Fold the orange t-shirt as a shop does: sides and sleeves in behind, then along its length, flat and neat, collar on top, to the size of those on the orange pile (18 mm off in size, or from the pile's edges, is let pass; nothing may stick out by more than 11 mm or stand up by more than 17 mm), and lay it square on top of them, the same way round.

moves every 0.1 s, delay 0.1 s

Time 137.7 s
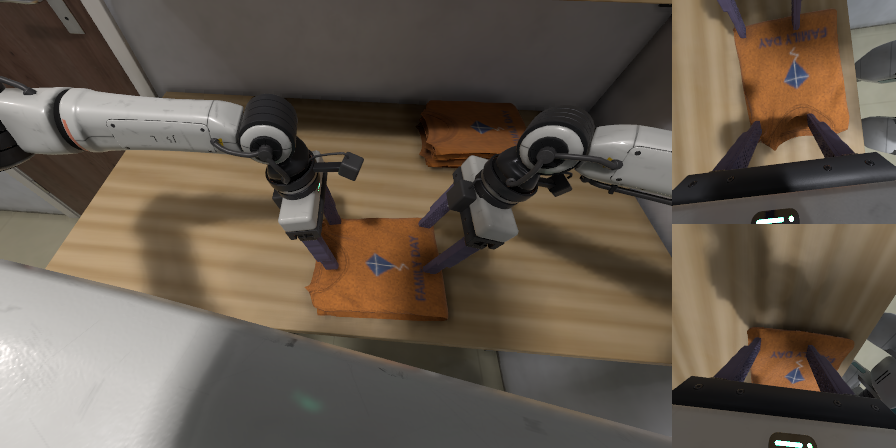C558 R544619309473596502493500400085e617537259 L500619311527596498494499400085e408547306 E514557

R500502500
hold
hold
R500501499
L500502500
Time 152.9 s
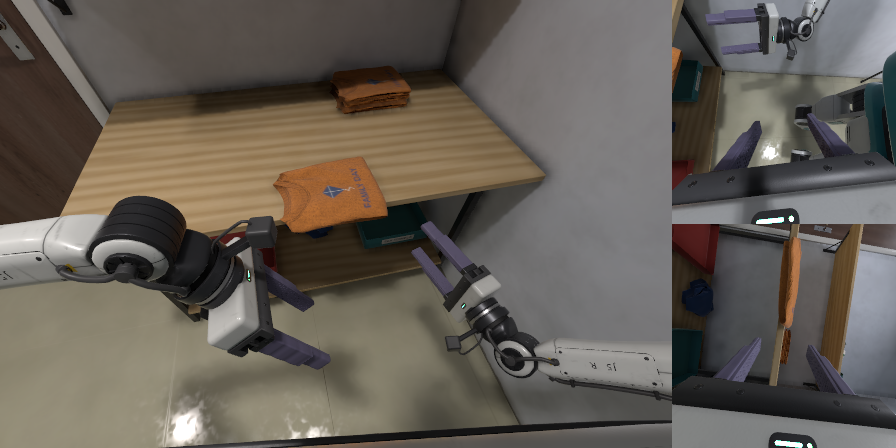C552 R547628337455500589500400500085e623571254 L496609280556582496530475408085e384554267 E497552

L541488503488488475500
L538485508488486475500
L533484514487483474500e503525487
L528483520487481474500e503524486
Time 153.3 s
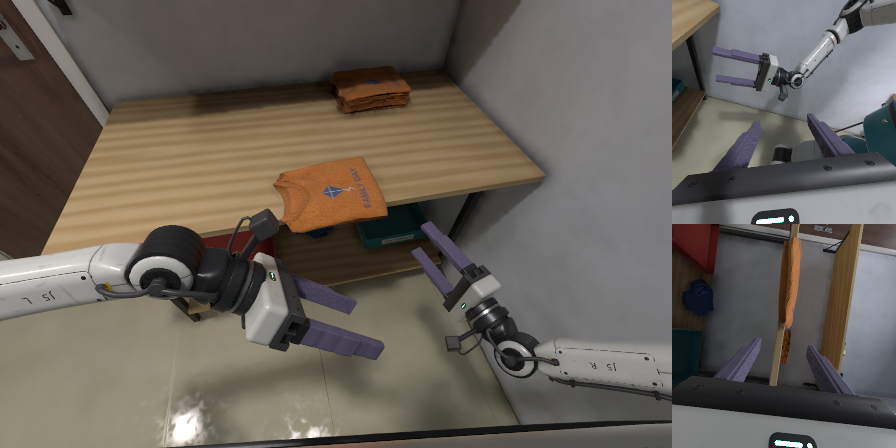C552 R547628337455500589500400500085e623571254 L514604281583556496531448420085e386564263 E497552

L520485526487479474500e503524484
L511488531487477474500e503525481
L500493535487475476500e504525479
L490498538487474478500e504523478
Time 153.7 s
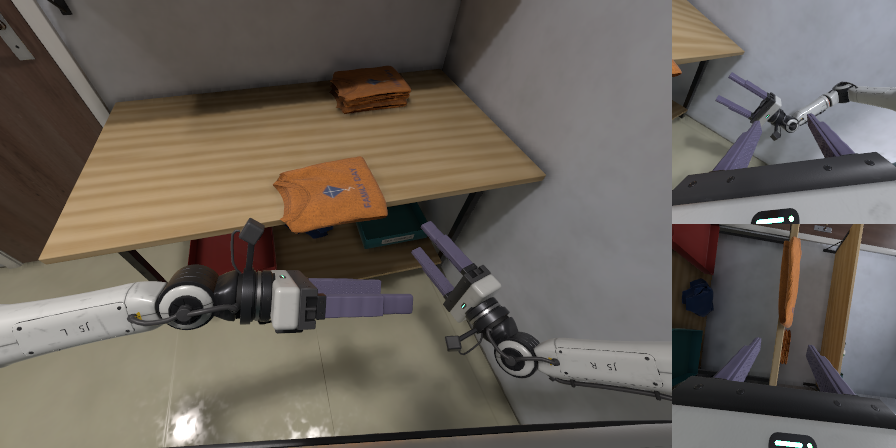C552 R547628337455500589500400500085e623571254 L523598292596522516527422443085e387574257 E497552

L482504538488473479500e505522477
L473511536489472481500e505521476
L465517532490472483500e505520475
L459523527491472485500e505518475
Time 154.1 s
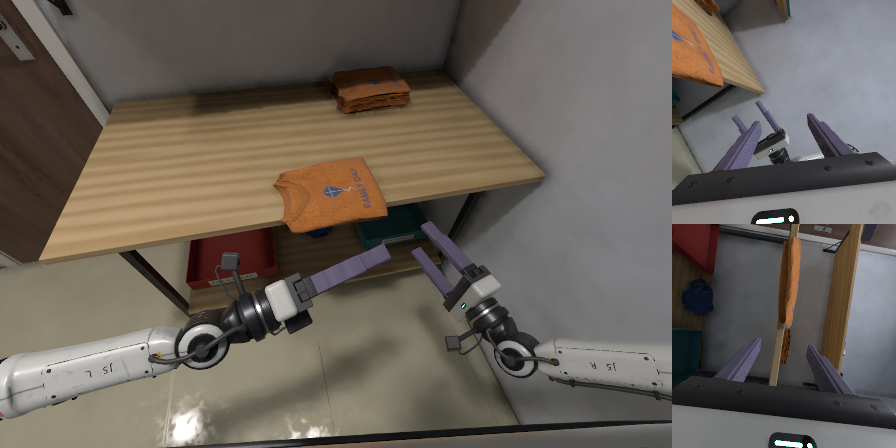C552 R547628337455500589500400500085e623571254 L516599308586499551517407469085e389583247 E497552

L455526520491473488500e505516476
L453528513492474490500e504513476
L452529507493475492500e505512477
L453528502494477493500e505510479
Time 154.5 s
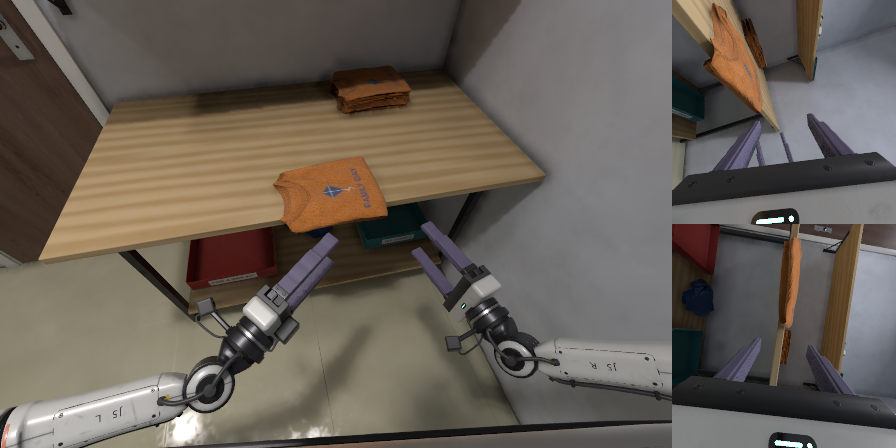C552 R547628337455500589500400500085e623571254 L497610317558493581508401487085e391590237 E497552

L456527497495479495500e504509481
L460524494496481496500e504507483
L466520492496484497500e504506485
L472516491497487498500e503504487
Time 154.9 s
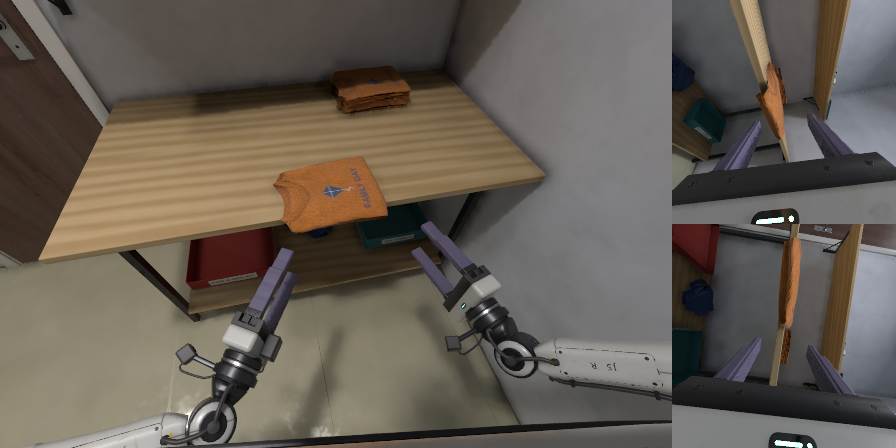C552 R547628337455500589500400500085e623571254 L477622316530497595502400496085e392593229 E497552

L478513492498490499500e503503490
L484509494499493500500e502503493
L491505496499496500500e501502496
L496502498e501501499
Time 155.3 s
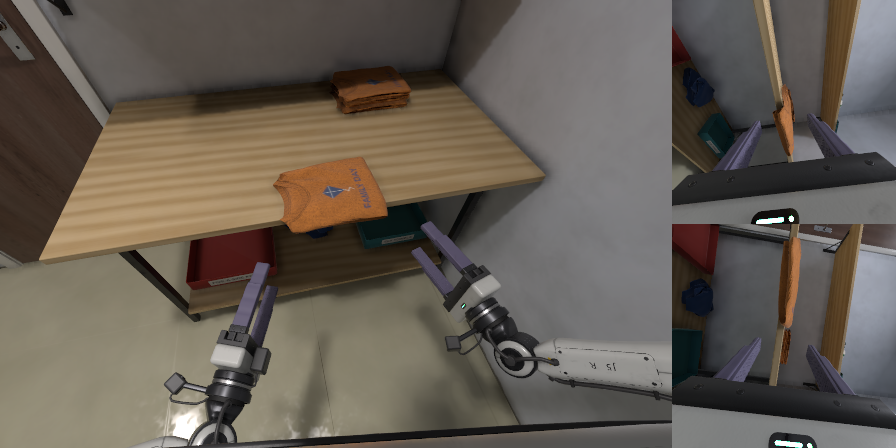C552 R547628337455500589500400500085e623571254 L467627313515499599500400499085e393595224 E497552

L499500500500499500500
hold
hold
R495500499500501500500 L506500503500498500500
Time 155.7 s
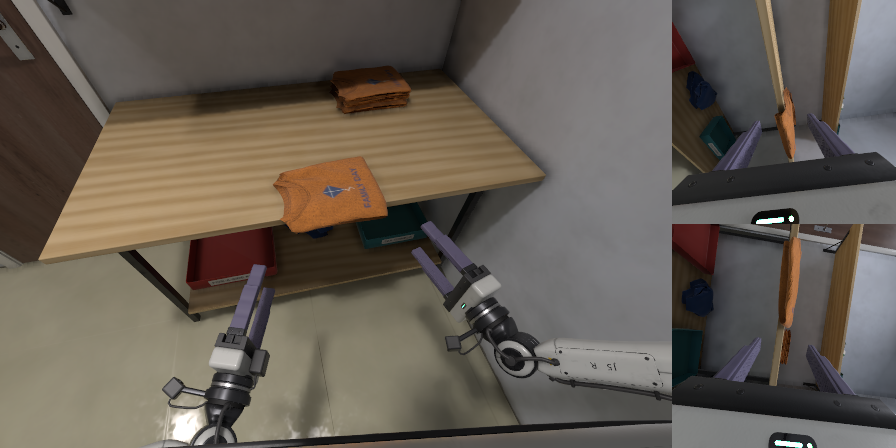C552 R547628337455500589500400500085e623571254 L466628312513500599500400500085e393595224 E497552

R490500498500502500500 L513501507500497500500
R487501498500503500500 L516501509500495500500
R486501499501503500500 L517500511500494500500
R484500500501503500500 L519501512499494500500
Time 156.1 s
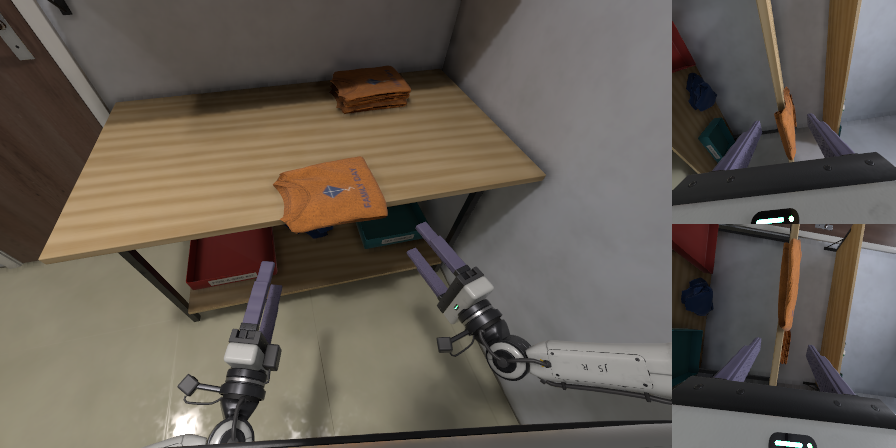C552 R544628336457500590500400500085e621574255 L471628315508500600500400500085e400599225 E497552

R483500501500504500500 L519501514499494500500
R483501502500504500500 L518501515500493500500
R483501504500504500500 L517501516500492500500
R484501507500504500500 L515501517500492500500
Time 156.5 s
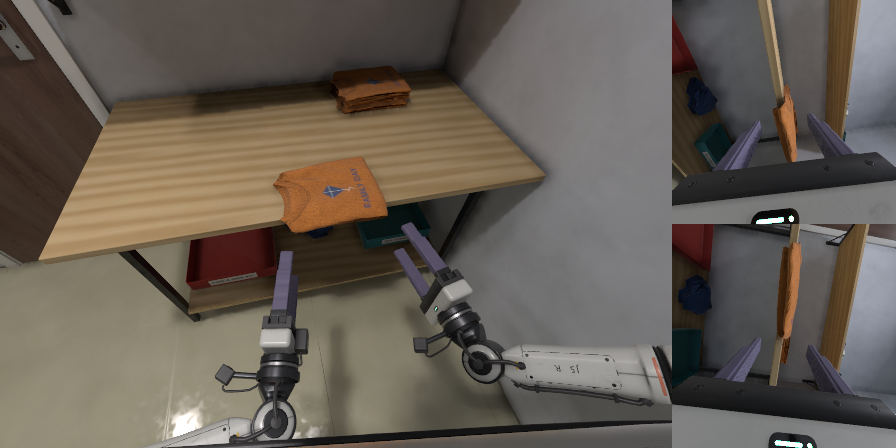C552 R537628337462500593500400500085e616579256 L479628321498500600500400500085e413606227 E497552

R485500508500505500500e484510509 L513500519500492500500
R488500509500505500500 L509500519499492500500
R490500511500504500500 L505500518499492499500
R493500513500504500500 L501501517500494500500
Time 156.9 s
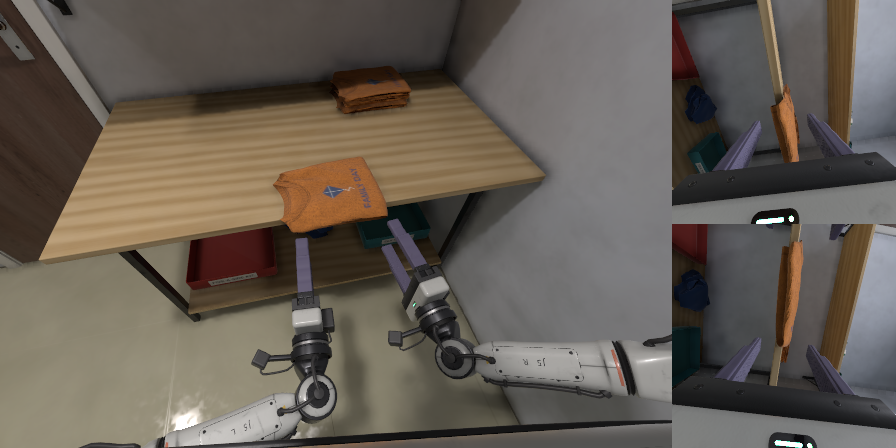C552 R530628340469499595500400499085e609584259 L484629329485500599500400500085e428609232 E497552

R494500515 L498500518500496500500
R493500517500501500500 L496500520499497500500
R494500519500501500500 L497500521
R494500519499501500500 L497500520500499500500
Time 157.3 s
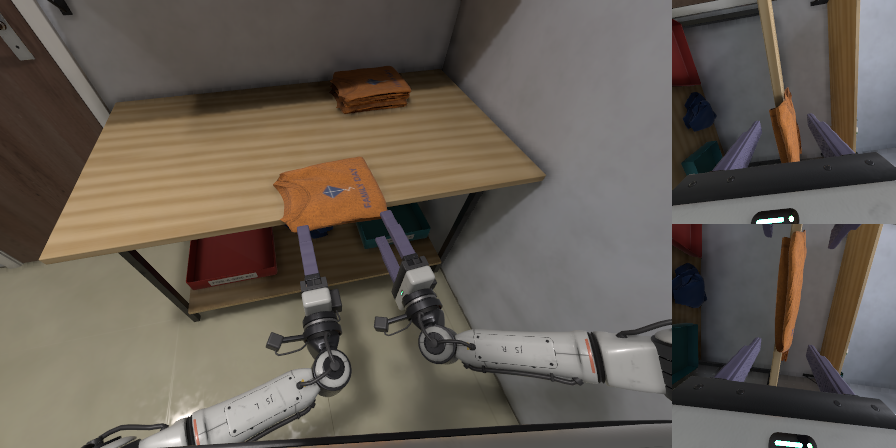C552 R527628347472499596500400499085e604586262 L484629337478500597500400500085e435609237 E497552

R494500519499501500500 L496500520e503496515
R495500519500501500500 L495500519500499499500
R495500518500501500500 L495500518500499500500
R496500516 L496501516499499500500
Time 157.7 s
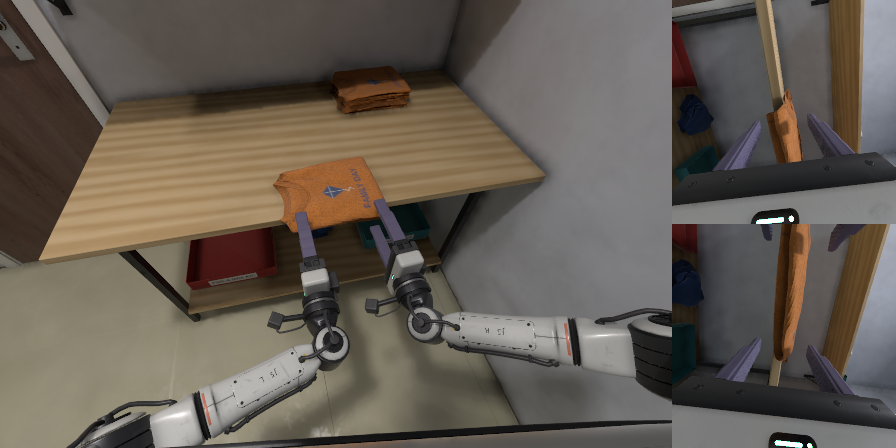C552 R525629355474499597500400499085e600587265 L482629346476500597500400500085e437607242 E497552

R496500514 L497500514
R498500508 L498500507500499500500
L499500502
R500500500
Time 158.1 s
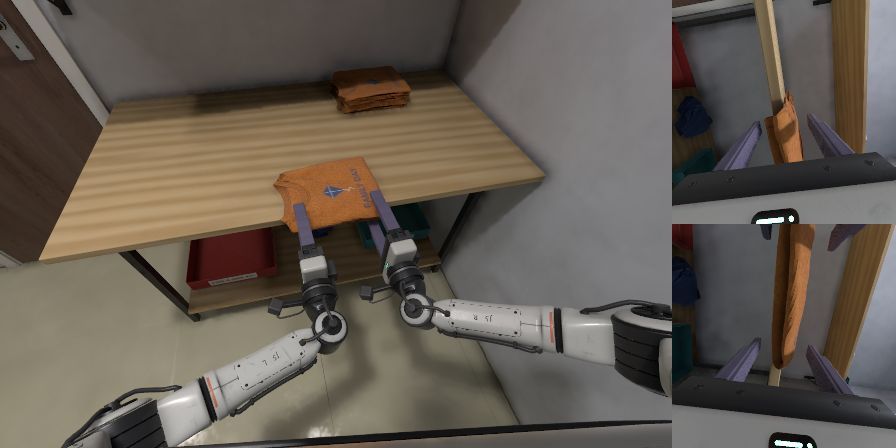C552 R523628361475499597500400499085e597588268 L481629351475500597500400500085e439606245 E497552

hold
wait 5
R501499499500501500486 L500499500500500500486
R501499499500501500472 L500498499500501500471
R500498500 L500498499
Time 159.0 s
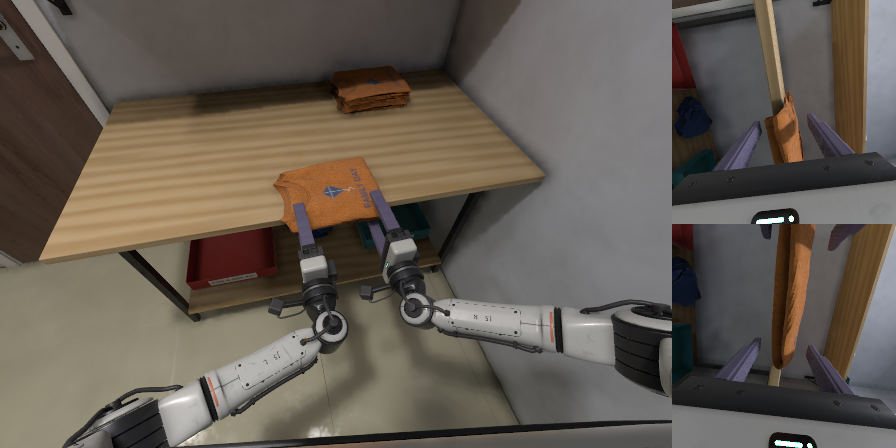C552 R523628361475500597500400500085e597588268 L481629352474500597500400500085e439606246 E497552

R500498500500500500460 L500498499500500500460
R500498500500500500468 L501498500500500500460
R500498500500500500476 L501498499500500500460
R500498500 L500497499
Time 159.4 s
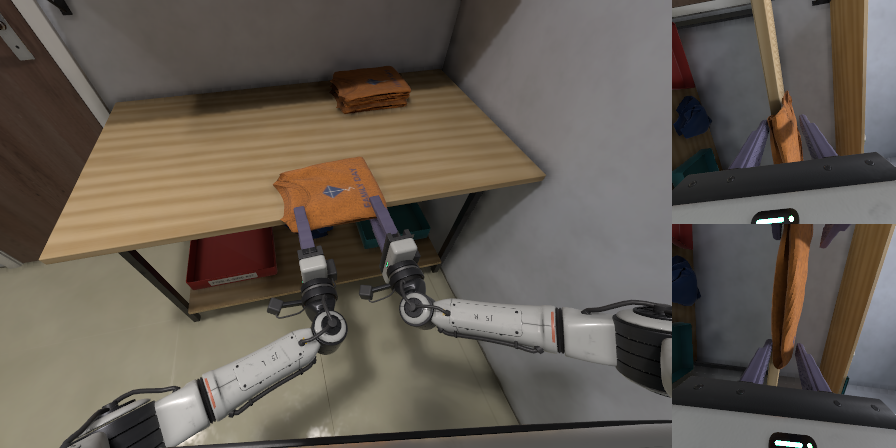C552 R523628361475500597500400500042e597587268 L481628351475500597500400500047e438607245 E497552

R500498499500500500490 L500498499500500500490
R500498499500500500490 L500498500500500500490
R501498500500500500491 L500498500500500500491
R501498500500500500491 L500498499500500500491
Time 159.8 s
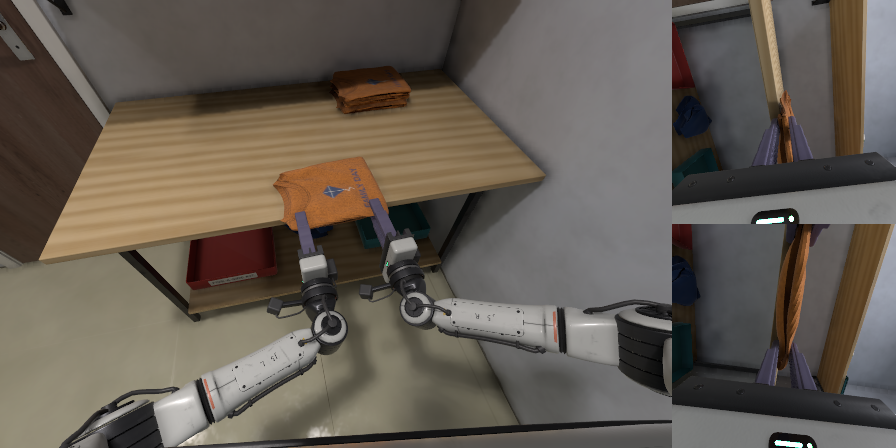C552 R523627361475500597500400500019e598587268 L481627351475500597500400500018e437607245 E497552

R500498500500500500491 L500498499500500500491
R500499500500500500495
R500500500500500500495 L500499500500500500495
L500500500500500500495
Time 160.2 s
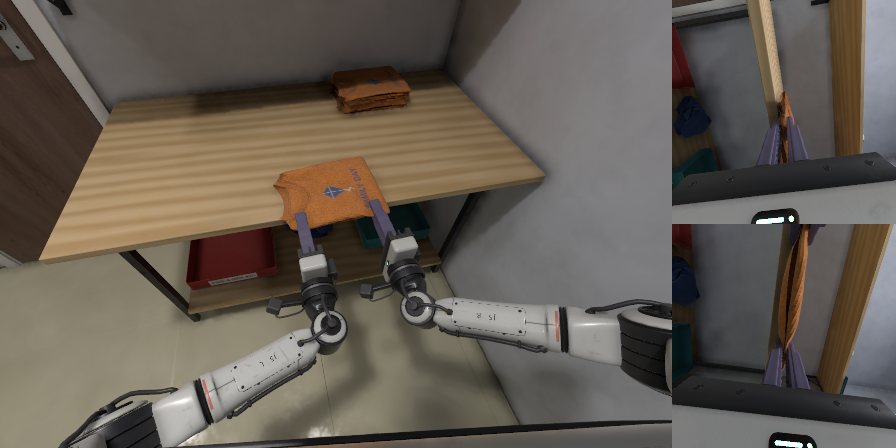C552 R523626361475500597500400500007e598587268 L481626351475500597500400500010e437607245 E497552

hold
hold
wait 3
R501500497e503497502 L501500497
R502499493 L502499493
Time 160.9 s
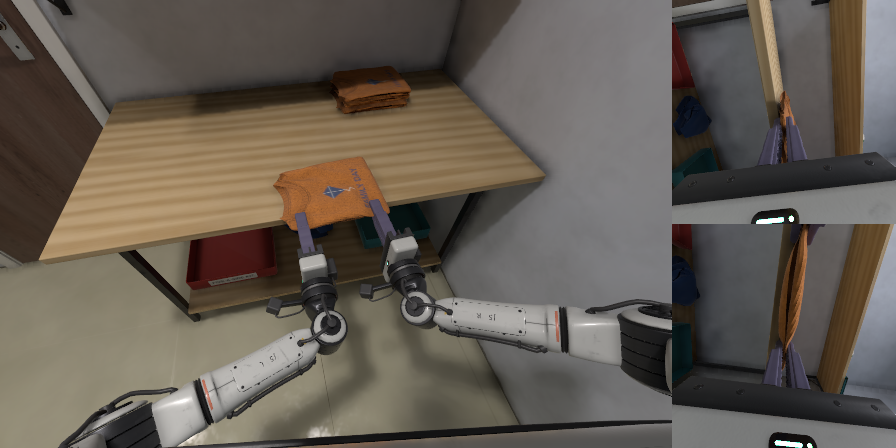C552 R523626361475500597500400500007e598587268 L481626351475500597500400500008e437607245 E497552

R503499491 L502499490
R503500489 L503500489
R503500487500499500500 L503500487
R503500486 L504499486
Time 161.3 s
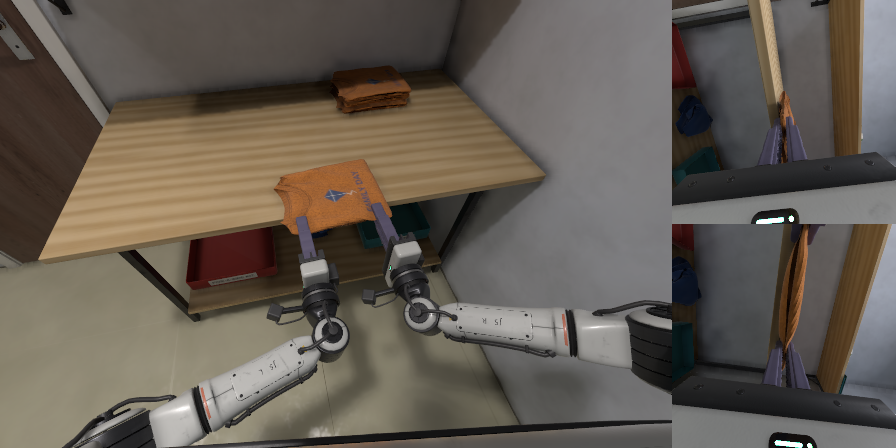C552 R524626357475500597500400500007e600586267 L482626347475501597500400501008e437607243 E497552

R503500486 L504500486501499501500
R504500487 L503500487
R504499488 L503499488
R503499488 L503499488
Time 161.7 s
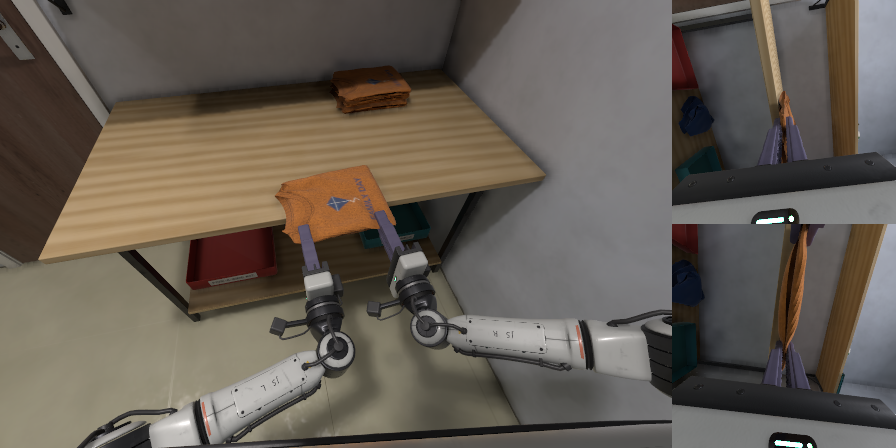C552 R526626351474500597500400500007e603586264 L483626341475500597500400500008e437608239 E497552

R502500490 L502500490
R502500493 L502500493
R501499496 L501500496
hold
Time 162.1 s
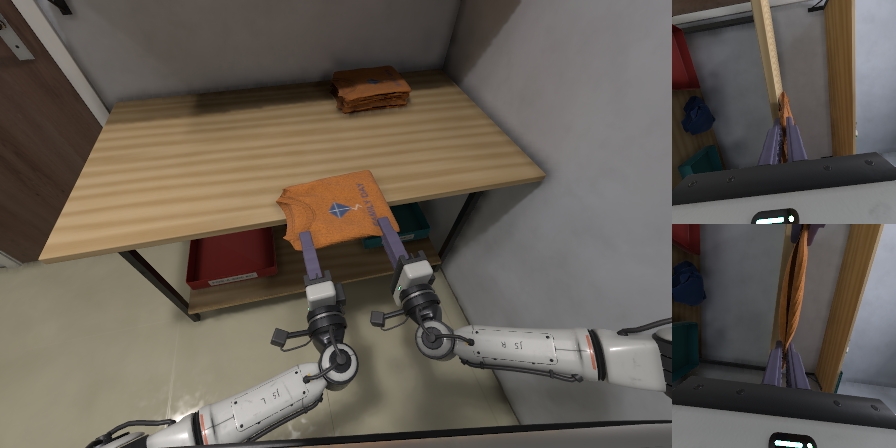C552 R527625346474500597500400500007e605586262 L484625336475500597501400500008e437609237 E497552

hold
L500500500
hold
R501500497 L501500497
R501500495 L501500495500500499500
R502500494 L502500494
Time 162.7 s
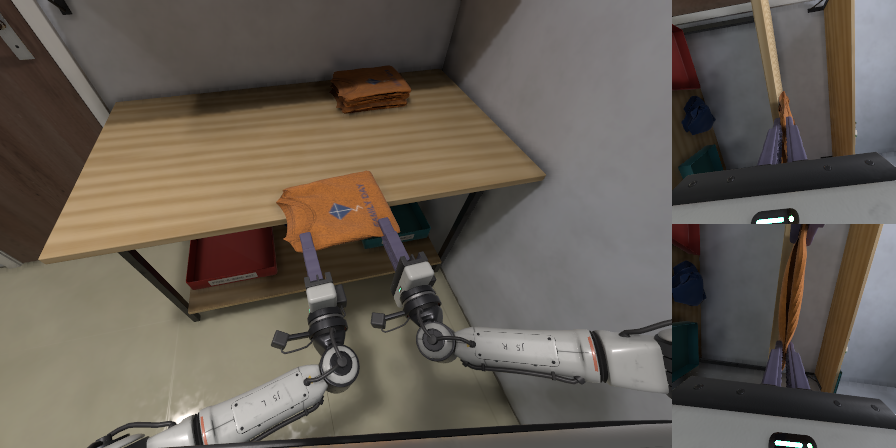C552 R527625346475500597500400500007e606586261 L485625336474500597500400500008e437609236 E497552

R502500494 L501500494500500500500
R501500495 L501500495
R501500496500500500518 L501500497
hold
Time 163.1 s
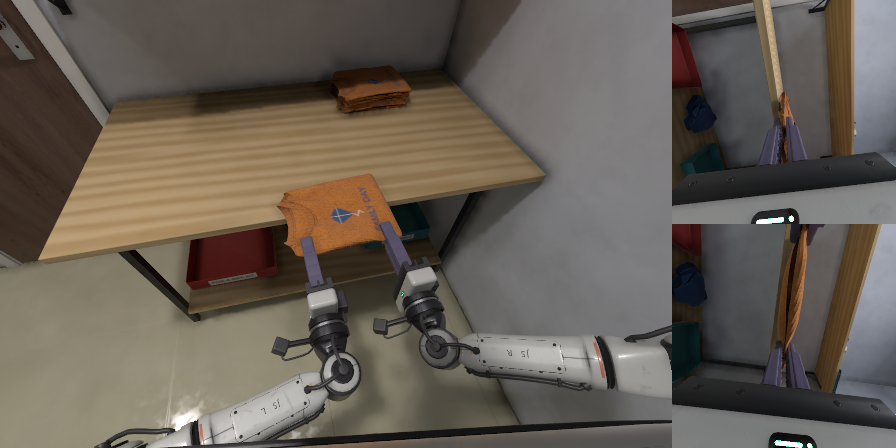C552 R528625343474500597500400500007e607586260 L485625333475500597500400500008e437610235 E497552

L500500499
hold
hold
hold
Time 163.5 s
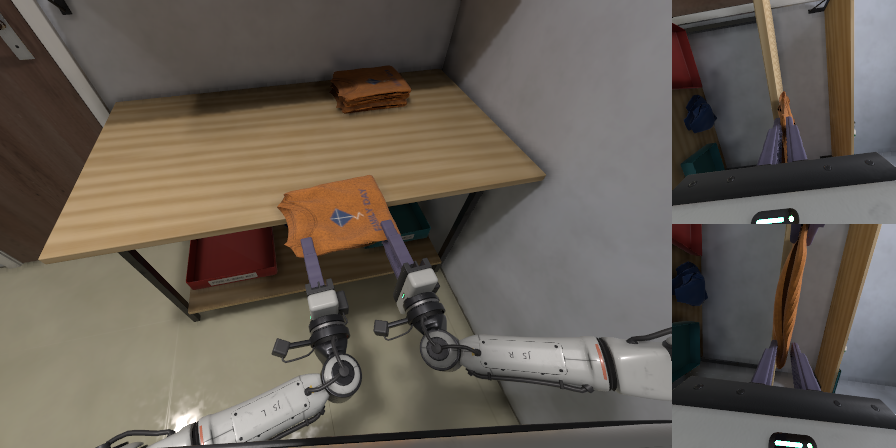C552 R528625343475500597500400500025e607586260 L485625333475500597500400500008e437610235 E497552

R500500500500500501525
R500501500
R500503500500500500528
R500504500
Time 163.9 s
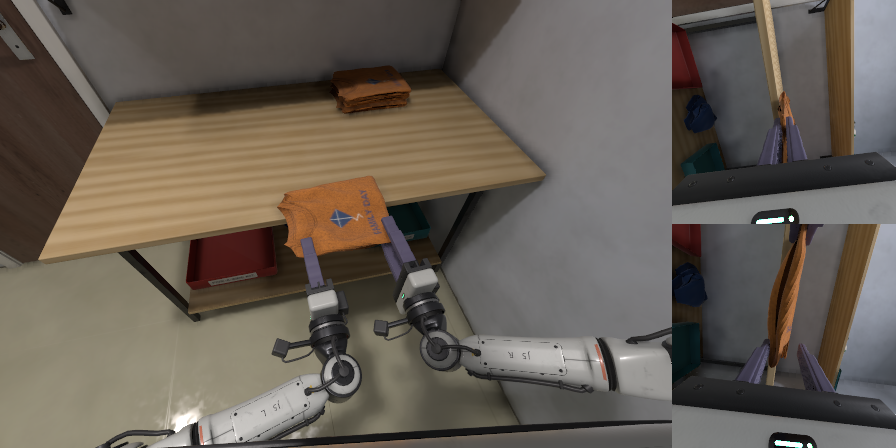C552 R528625343474500597501400500050e607586260 L485625333475500597500400500008e437610235 E497552

R500505500500500500513
R500505500
R500505500
hold
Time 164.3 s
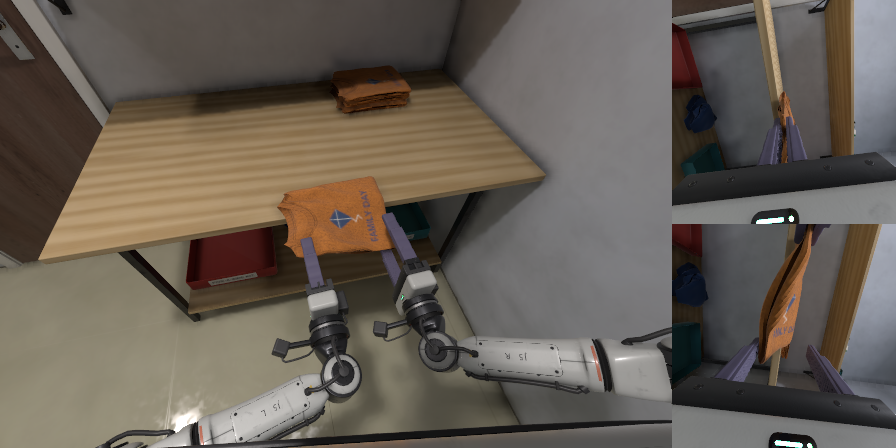C552 R528627343475500597501400500085e606587260 L485625333475500597500400500008e437610235 E497552

hold
hold
R499503500500500500540
R499505500500500500540e497500503
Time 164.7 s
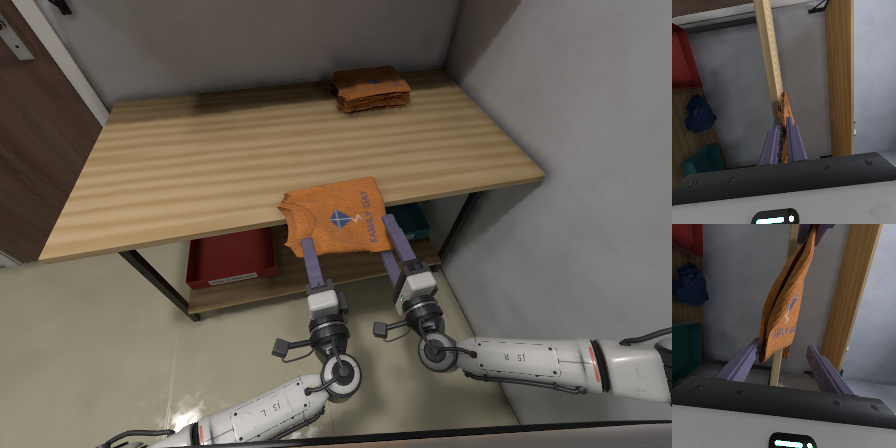C552 R528628343475500597500400500085e606587260 L485625333475500597500400500008e437610235 E497552

R500507500500500500540
R500508500500500499540
R500508499500500499520
R500508500
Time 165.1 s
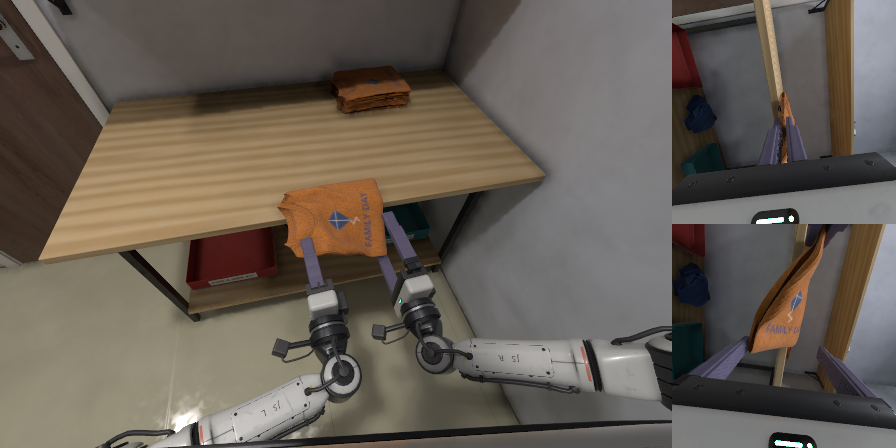C552 R528632343474500597500400500125e604588260 L485626333475500597500400500008e437610235 E497552

R500507500
R499506500
hold
hold
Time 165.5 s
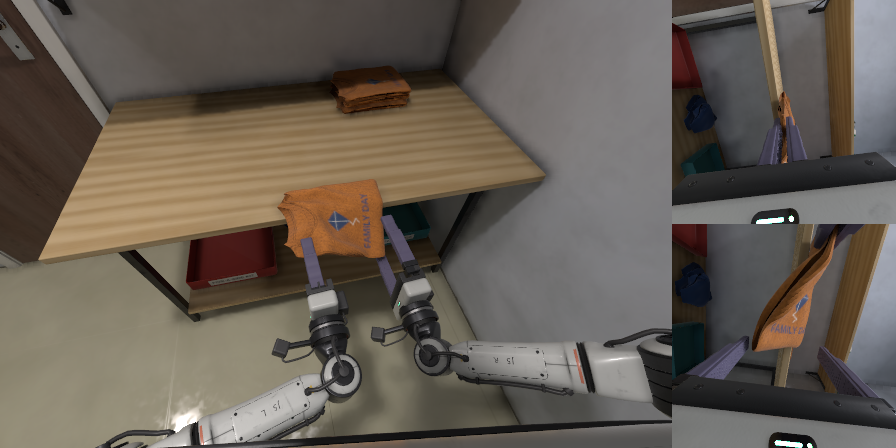C552 R528634343474500597500400500128e603589260 L485626333475500597500400500008e437610235 E497552

hold
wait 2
R498500506
R496500512
R494499516
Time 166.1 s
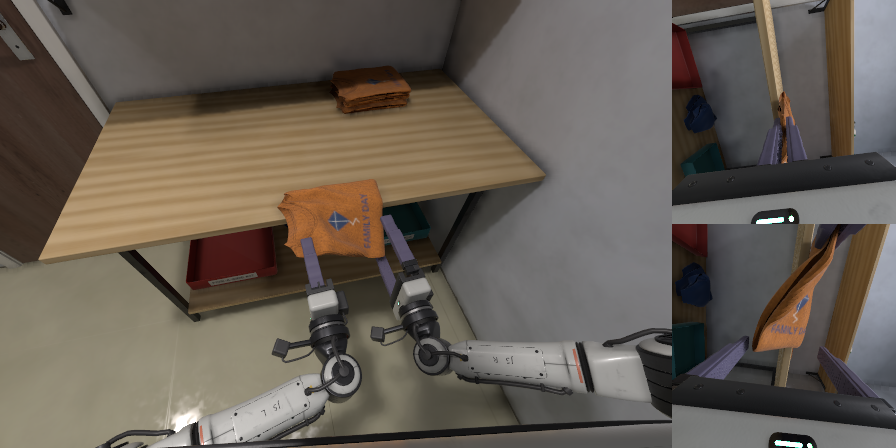C552 R527634344474500597500400500128e602589260 L485626333475500597500400500008e437610235 E497552

R493500518
R493500520
R493500520
R493500517
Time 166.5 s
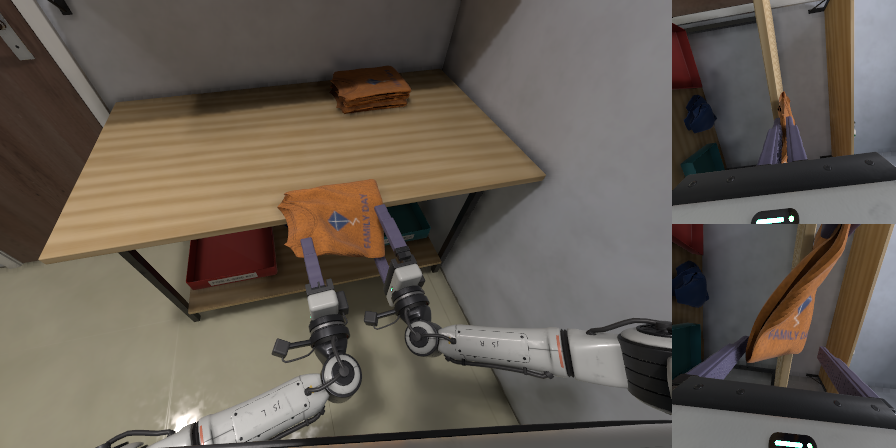C552 R524634351474500597500400500128e598590264 L485626333475500597500400500008e437610235 E497552

R495500514499500501486
R498499508
R500498502500500500472
R500497499
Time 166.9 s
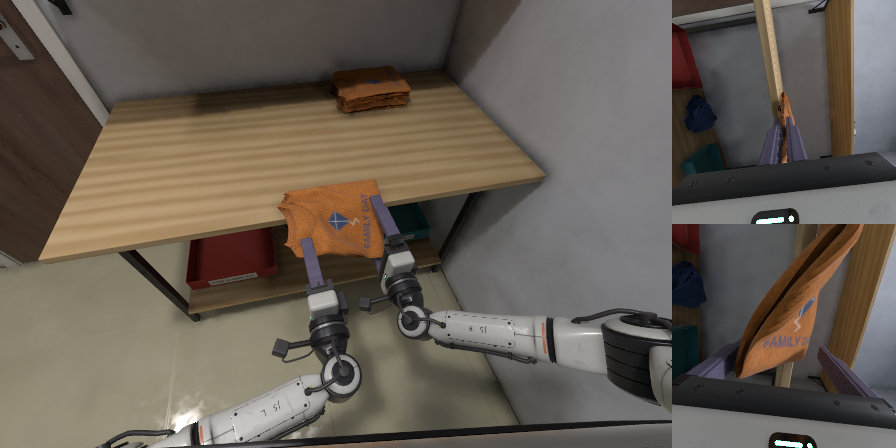C552 R522634358475500597501400500128e595590266 L485626333475500597500400500008e437610235 E497552

R501496499500500500460
R501495500500500500476e503496503
R501495500500500500483
R501496500
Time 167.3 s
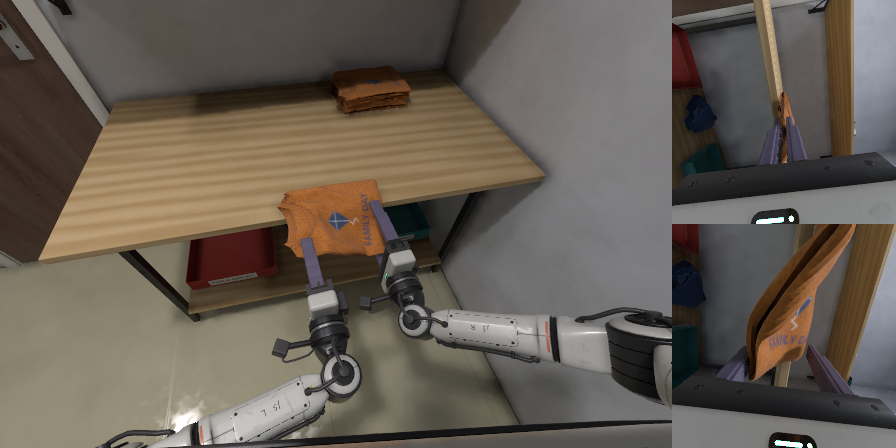C552 R523632357474500597500400500085e596589267 L485626333475500597500400500008e437610235 E497552

R501495500500501500486
R501495500
R501496500500500500485
R501496500
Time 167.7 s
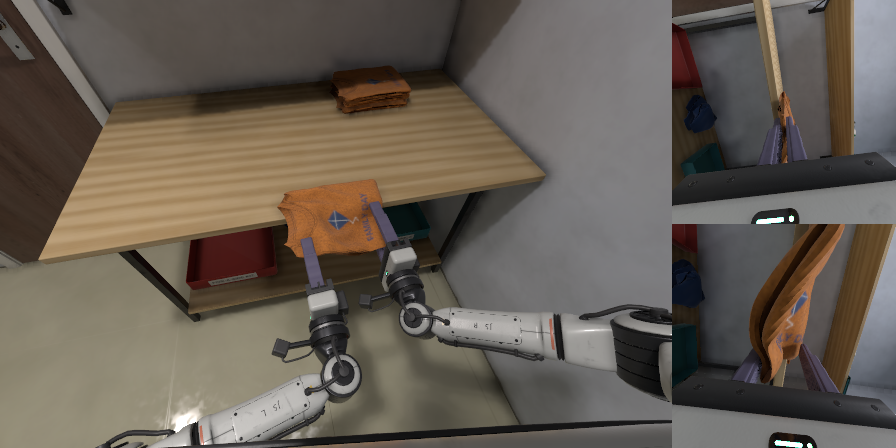C552 R523630357475500597500400500057e597588267 L485626333475500597500400500008e437610235 E497552

R501495500500500500490
R501495500500500500486
R501495500500500500490
R501496500500500500490
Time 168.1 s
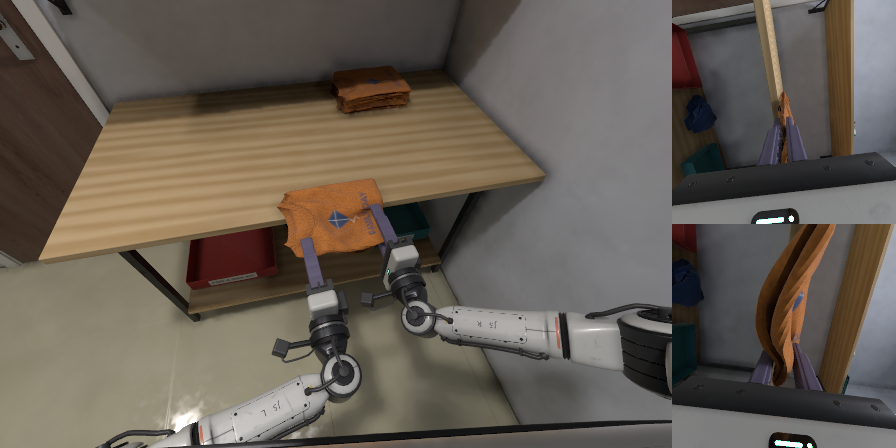C552 R524628357475500597500400500028e598587267 L485626333475500597500400500008e437610235 E497552

R501496499500500500490
R501495499500500500491
R501495500500500500494
R501497500500500500495
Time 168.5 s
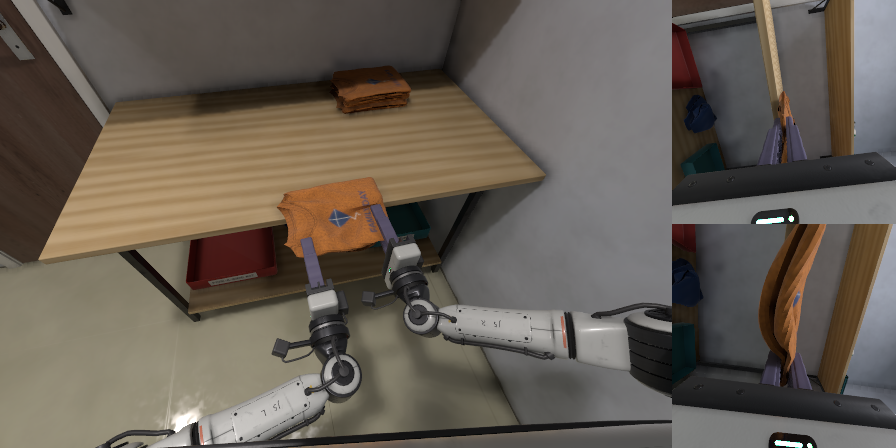C552 R524627357475501597500400501010e600587266 L485626333475500597500400500008e437610235 E497552

R501498500
hold
hold
hold
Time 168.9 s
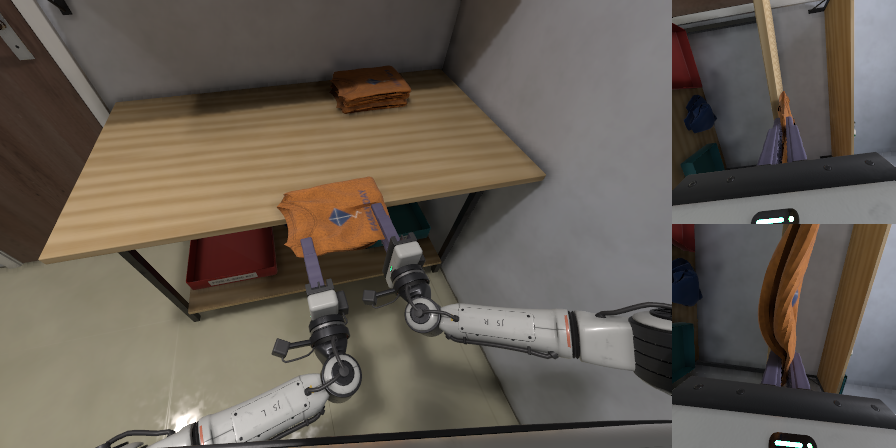C552 R524625357475501597500400501008e600586266 L485626333475500597500400500008e437610235 E497552

hold
R500500501501497500500
R500500501501495500500
R500500501500494500500
R499500500500493500500
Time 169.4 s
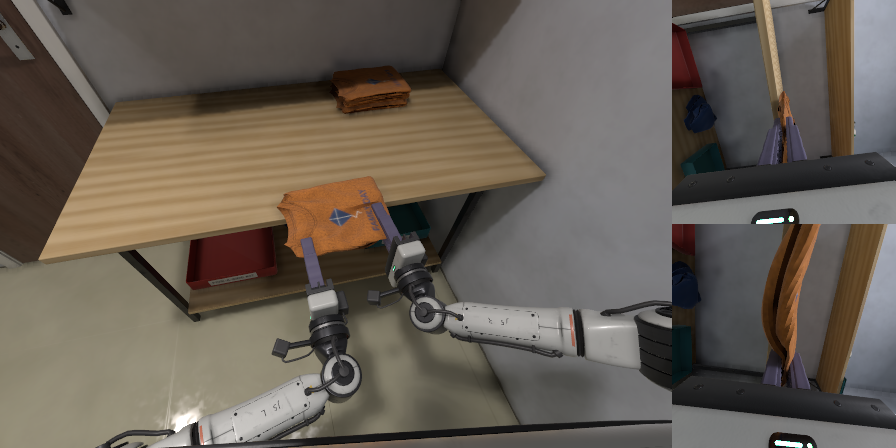C552 R524625357470500596500400500008e601585267 L485626333475500597500400500008e437610235 E497552

R500500501500494500500
R500500501500495500500 L500500500500500500517
R500500500500497500500
hold
